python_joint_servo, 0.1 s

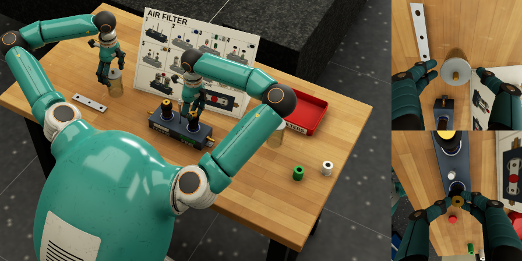R joints 145 56 -88 116 119 -83 92, 394 -44 965, 0 0 -100, 100 -9 0, 14, tips 0 -17 145, 12 15 146, -12 14 146. L joints 114 96 -68 118 -72 94 50, 436 308 934, 0 0 -100, 100 0 0, 74, tips 0 46 145, 12 -45 146, -12 -45 146. Torso joints 355. Base. Camera -653 -660 2337, 55 32 -77, 50 -86 0
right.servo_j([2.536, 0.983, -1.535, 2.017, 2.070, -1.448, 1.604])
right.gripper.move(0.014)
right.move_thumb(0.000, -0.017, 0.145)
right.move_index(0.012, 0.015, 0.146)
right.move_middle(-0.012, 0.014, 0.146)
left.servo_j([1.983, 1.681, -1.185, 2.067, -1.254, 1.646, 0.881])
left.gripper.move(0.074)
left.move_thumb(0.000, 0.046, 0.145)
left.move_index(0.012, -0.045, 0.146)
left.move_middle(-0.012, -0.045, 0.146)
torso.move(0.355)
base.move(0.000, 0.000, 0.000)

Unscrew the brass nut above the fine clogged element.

right.servo_j([2.536, 0.984, -1.534, 2.017, 2.070, -1.450, 1.603])
right.gripper.move(0.000)
right.move_thumb(0.000, 0.008, 0.132)
right.move_index(0.012, -0.005, 0.137)
right.move_middle(-0.012, -0.004, 0.137)
left.servo_j([1.991, 1.679, -1.180, 2.063, -1.247, 1.658, 0.882])
left.gripper.move(0.075)
left.move_index(0.012, -0.046, 0.146)
left.move_middle(-0.012, -0.046, 0.146)
